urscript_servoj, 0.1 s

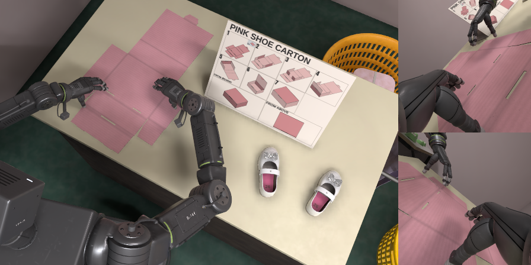R joints 40 32 -41 73 92 -47 -56, 607 -124 43, 19 33 -93, 47 80 38, 81, tips 13 -11 103, 18 89 104, 4 90 105, -11 90 102, -24 88 86. L joints 39 44 -57 98 50 -38 8, 554 119 35, 17 -17 -97, -76 61 -24, 81, tips 13 10 103, 18 -89 104, 3 -89 106, -11 -90 102, -24 -88 86. Torso joints 655. Base. Camera 41 -376 1281, 35 8 -93, 23 -97 0
servoj([0.6896, 0.5573, -0.7212, 1.2715, 1.6068, -0.8235, -0.9711]) # right
rq_move(0) # right
set_thumb([0.013, -0.011, 0.103]) # right
set_index([0.018, 0.089, 0.104]) # right
set_middle([0.004, 0.090, 0.105]) # right
set_ring([-0.011, 0.090, 0.102]) # right
set_little([-0.024, 0.088, 0.086]) # right
servoj([0.6817, 0.7618, -0.9985, 1.7116, 0.8767, -0.6554, 0.1442]) # left
rq_move(0) # left
set_thumb([0.013, 0.010, 0.103]) # left
set_index([0.018, -0.089, 0.104]) # left
set_middle([0.003, -0.089, 0.106]) # left
set_ring([-0.011, -0.090, 0.102]) # left
set_little([-0.024, -0.088, 0.086]) # left
set_torso([0.655])
set_base([0.000, 0.000, 0.0000])

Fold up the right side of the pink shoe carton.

servoj([0.6943, 0.5313, -0.7411, 1.2724, 1.5638, -0.7901, -0.9240]) # right
set_thumb([0.013, -0.010, 0.103]) # right
servoj([0.7140, 0.8747, -1.0725, 1.6807, 1.3467, -0.4798, -0.3442]) # left
set_thumb([0.012, 0.010, 0.104]) # left
set_base([0.000, 0.000, -0.0001])
